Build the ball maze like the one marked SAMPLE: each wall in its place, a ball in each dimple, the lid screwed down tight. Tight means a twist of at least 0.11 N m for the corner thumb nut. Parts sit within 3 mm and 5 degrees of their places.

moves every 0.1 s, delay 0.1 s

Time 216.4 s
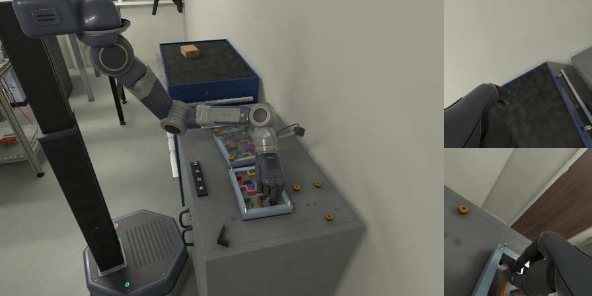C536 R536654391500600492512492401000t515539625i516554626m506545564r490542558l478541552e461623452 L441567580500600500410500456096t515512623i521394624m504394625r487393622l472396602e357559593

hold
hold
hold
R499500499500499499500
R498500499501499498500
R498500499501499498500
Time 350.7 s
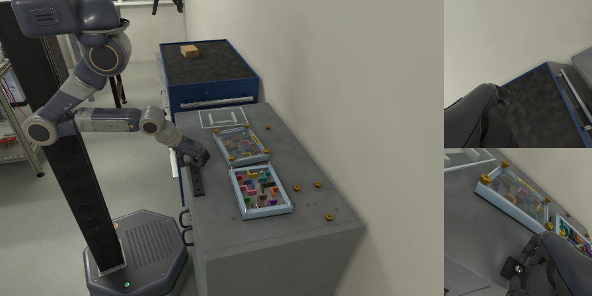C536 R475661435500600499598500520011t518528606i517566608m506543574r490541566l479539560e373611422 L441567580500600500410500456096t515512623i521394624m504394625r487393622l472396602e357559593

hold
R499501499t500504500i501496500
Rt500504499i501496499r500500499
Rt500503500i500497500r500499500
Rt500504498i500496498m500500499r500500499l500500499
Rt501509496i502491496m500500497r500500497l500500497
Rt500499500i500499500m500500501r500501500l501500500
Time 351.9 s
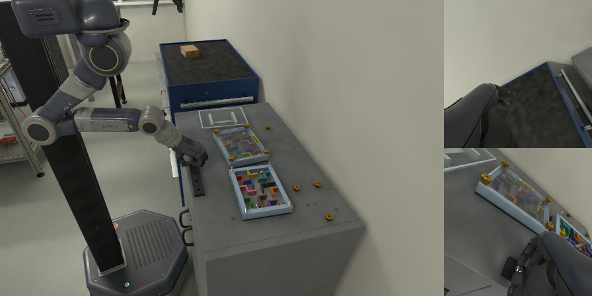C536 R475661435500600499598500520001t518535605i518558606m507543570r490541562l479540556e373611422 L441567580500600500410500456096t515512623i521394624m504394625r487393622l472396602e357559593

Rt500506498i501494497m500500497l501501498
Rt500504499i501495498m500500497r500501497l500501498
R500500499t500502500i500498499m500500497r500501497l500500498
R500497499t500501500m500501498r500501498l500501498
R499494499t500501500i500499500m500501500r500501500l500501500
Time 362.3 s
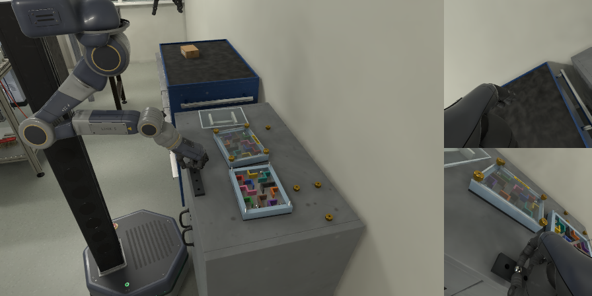C536 R476660431500600500598500520003t518534607i518559607m506544568r490541561l479540556e374611417 L441567580500600500410500456096t515512623i521394624m504394625r487393622l472396602e358559593

Rt500500499m500500503r500499502
Ri500499500l500500502
Rm500500502
hold
Rt500501500i500499499
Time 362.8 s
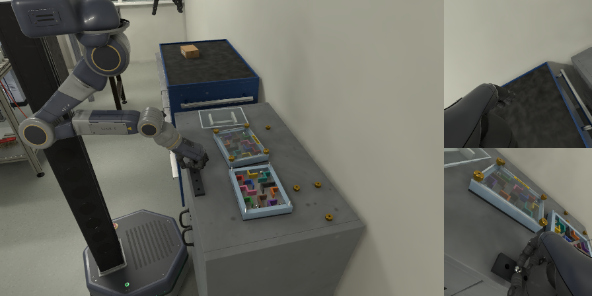C536 R476660431500600500598500520003t518533606i518560608m506543572r490540564l479539558e373611417 L441567580500600500410500456096t515512623i521394624m504394625r487393622l472396602e358559593

hold
hold
hold
R500498499i500498499m500500499l500500499
R499496499r500501499
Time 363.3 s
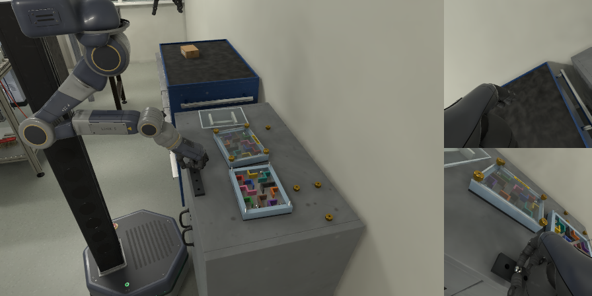C536 R476660431500600500598500520003t518533606i518559608m506543572r490540564l479539558e373611417 L441567580500600500410500456096t515512623i521394624m504394625r487393622l472396602e358559593

R500493499
R500491499m500500499l500500499
R501489498500499500500
R503486497500497500500
R509484493500494500500
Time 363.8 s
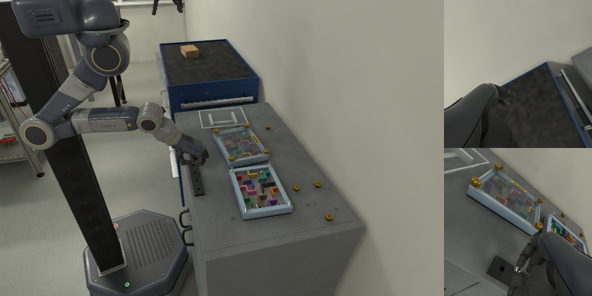C536 R476654431500600500598500522003t517533606i518559607m506543571r490541563l479539557e375612416 L441567580500600500410500456096t515512623i521394624m504394625r487393622l472396602e358559593

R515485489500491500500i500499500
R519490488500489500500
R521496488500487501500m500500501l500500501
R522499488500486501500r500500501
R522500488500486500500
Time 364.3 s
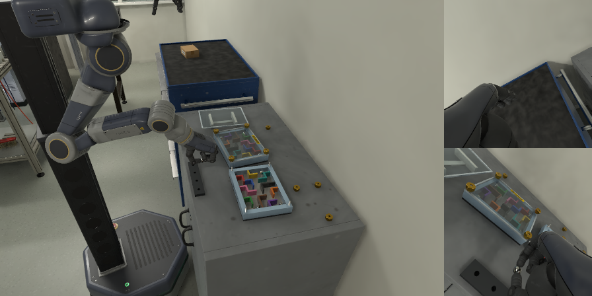C536 R487650425499600500591501542003t517533606i518559608m506543571r490541563l478539557e393626416 L441567580500600500410500456096t515512623i521394624m504394625r487393622l472396602e358559593

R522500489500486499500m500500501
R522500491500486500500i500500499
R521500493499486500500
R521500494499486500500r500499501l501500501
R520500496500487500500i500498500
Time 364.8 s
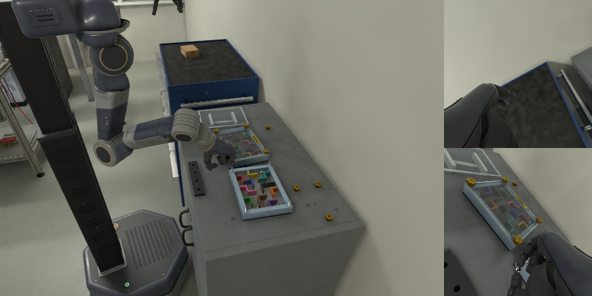C536 R499650420500600500576500565002t518534606i518559607m506543572r490541564l479539558e422635429 L441567580500600500410500456096t515512623i521394624m504394625r487393622l472396602e357559593

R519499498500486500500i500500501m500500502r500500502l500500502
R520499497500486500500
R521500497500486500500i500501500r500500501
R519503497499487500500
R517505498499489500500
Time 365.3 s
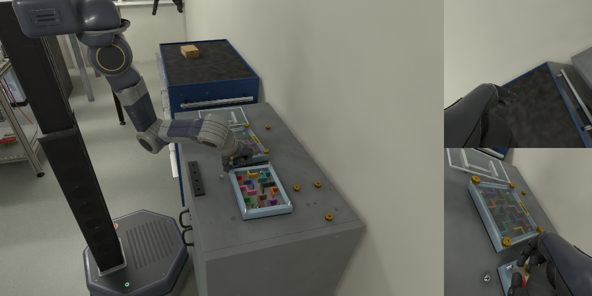C536 R510651420500600500556500583002t518534606i518560608m506543574r490540566l479539560e448632440 L441567580500600500410500456096t515512623i521394624m504394625r487393622l472396602e357559593

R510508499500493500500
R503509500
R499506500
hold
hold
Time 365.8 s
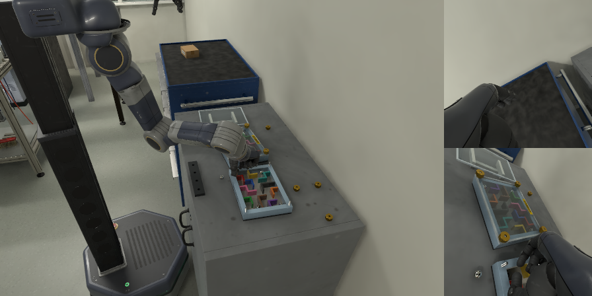C536 R513654420499600500551500586002t518534606i518560608m506543574r490540566l479539560e450631440 L441567580500600500410500456096t515512623i521394624m504394625r487393622l472396602e357559593

hold
R500497499t500495500i499504500
R500493498t500493500i499506500
R499489498
R498487500500501499500
R492486501501505498500
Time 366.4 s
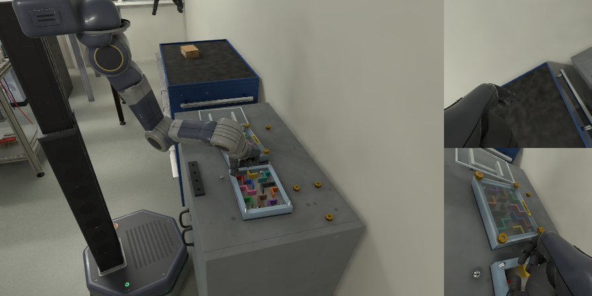C536 R513650419500600500551500586011t518528606i517565608m506543574r490540566l479539560e452631440 L441567580500600500410500456096t515512623i521394624m504394625r487393622l472396602e357559593

R483486502501510497500e480505504
R477492503501514495500
R475499503501515495500
R477507500501513495500
R482514499501509496500e423499448
